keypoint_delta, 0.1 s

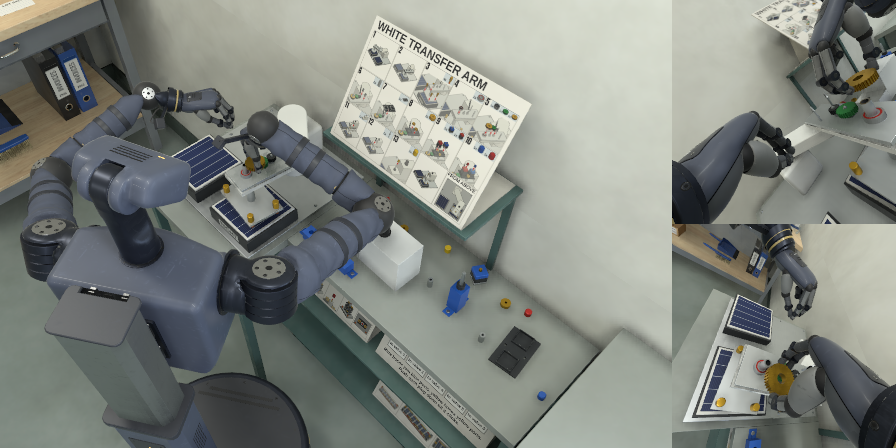R -227 1102 1091, 0 100 -1, -36 1 93, 45, tips 15 16 124, 24 76 125, 6 76 125, -10 43 56, -22 42 51. L -314 1115 1247, 51 86 9, -85 51 -14, 0, tips 15 -41 124, 23 -50 125, 7 -50 125, -10 -41 61, -22 -40 55. Base. Camera 2101, -1 78 62, 100 2 0

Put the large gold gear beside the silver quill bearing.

R471498513494501516506500489t501518497i499492499m500491498r500500500l501500500 L500500500t500496499i499502499m500502499r500500501l500500500 B500500500
